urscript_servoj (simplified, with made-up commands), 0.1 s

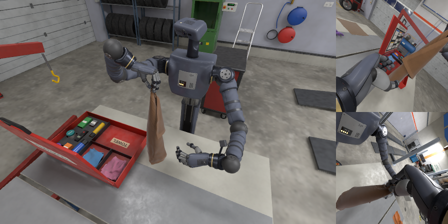R joints 97 22 -46 72 123 -103 -59, 488 -59 586, 11 28 -95, -57 80 17, 0, tips 10 40 125, 24 47 125, 3 53 128, -13 47 122, -28 49 110. L joints 47 29 -23 70 112 -86 8, 559 130 340, -59 -75 -30, -78 62 -2, 43, tips 15 -18 124, 22 -76 126, 4 -76 126, -13 -76 122, -28 -78 109. Torso joints 808. Base. Camera 1011 229 982, -69 -28 -67, -38 92 1
right: servoj([1.6855, 0.3916, -0.8023, 1.2600, 2.1427, -1.8015, -1.0211])
right: rq_move(255)
right: set_thumb([0.010, 0.040, 0.125])
right: set_index([0.024, 0.047, 0.125])
right: set_middle([0.003, 0.053, 0.128])
right: set_ring([-0.013, 0.047, 0.122])
right: set_little([-0.028, 0.049, 0.110])
left: servoj([0.8209, 0.5082, -0.3957, 1.2172, 1.9631, -1.4959, 0.1375])
left: rq_move(142)
left: set_thumb([0.015, -0.018, 0.124])
left: set_index([0.022, -0.076, 0.126])
left: set_middle([0.004, -0.076, 0.126])
left: set_ring([-0.013, -0.076, 0.122])
left: set_little([-0.028, -0.078, 0.109])
set_torso([0.808])
set_base([0.000, 0.000, 0.0000])

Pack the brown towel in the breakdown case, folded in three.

right: servoj([1.6826, 0.3820, -0.7939, 1.2483, 2.1627, -1.8339, -1.0512])
right: set_thumb([0.017, 0.066, 0.114])
right: set_index([0.020, 0.036, 0.120])
right: set_middle([0.005, 0.041, 0.122])
right: set_little([-0.028, 0.050, 0.109])
left: servoj([0.8607, 0.4767, -0.4182, 1.1863, 1.9565, -1.5241, 0.1325])
left: rq_move(141)
left: set_index([0.021, -0.076, 0.126])
set_base([0.000, 0.000, 0.0004])
